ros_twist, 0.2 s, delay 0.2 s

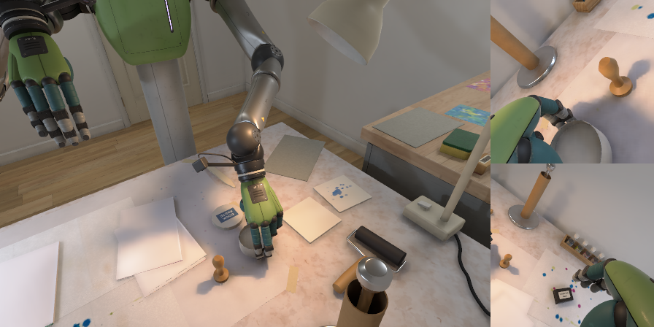R 594 -171 332, 0 0 -100, 99 17 0, 96, tips 15 -12 123, 21 106 124, 4 106 125, -13 107 122, -28 104 102. L 706 93 24, 0 -1 -100, -100 6 0, 73, tips 15 -1 124, 24 -89 126, 6 -88 126, -10 -40 66, -21 -39 60. Camera 1101 -39 539, -77 24 -59, 34 94 -7

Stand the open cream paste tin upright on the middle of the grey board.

right_twist: {linear: {x: 0.000, y: 0.000, z: 0.000}, angular: {x: 0.00, y: 0.00, z: 0.00}}
right_gripper: {position: 0.096}
right_thumb: {thumb_x: 0.000, thumb_y: 0.000, thumb_z: 0.000}
right_index: {index_x: 0.000, index_y: 0.000, index_z: 0.000}
right_middle: {middle_x: 0.000, middle_y: 0.000, middle_z: 0.000}
right_ring: {ring_x: 0.000, ring_y: 0.000, ring_z: 0.000}
right_little: {little_x: 0.000, little_y: 0.000, little_z: 0.000}
left_twist: {linear: {x: 0.000, y: 0.000, z: 0.024}, angular: {x: 0.00, y: 0.00, z: 0.00}}
left_gripper: {position: 0.054}
left_thumb: {thumb_x: 0.005, thumb_y: -0.028, thumb_z: -0.003}
left_index: {index_x: 0.000, index_y: 0.022, index_z: 0.000}
left_middle: {middle_x: 0.000, middle_y: 0.023, middle_z: -0.002}
left_ring: {ring_x: 0.000, ring_y: 0.000, ring_z: -0.008}
left_little: {little_x: 0.003, little_y: 0.000, little_z: -0.005}
